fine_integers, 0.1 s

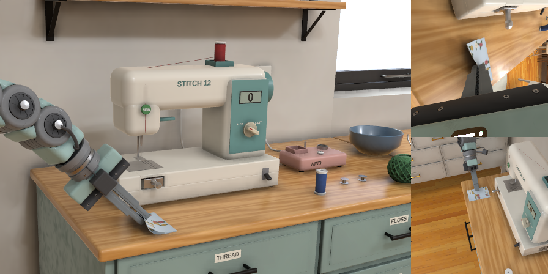R 437 198 24, 69 0 -72, 72 0 69, 2. Camera 49 -743 407, 48 85 -22, 88 -48 3
43651,19788,2366,17710,17700,7108,247

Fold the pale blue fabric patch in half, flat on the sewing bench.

43667,19776,2371,17698,17692,7137,1348
